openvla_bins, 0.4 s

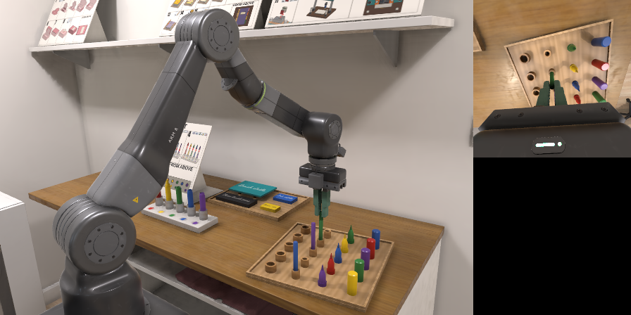R 223 142 1019, 4 96 27, 78 14 -61, 9. Base. Camera 529, -4 -96 -27

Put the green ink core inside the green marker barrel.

121 89 122 128 128 128 15 128 128 128
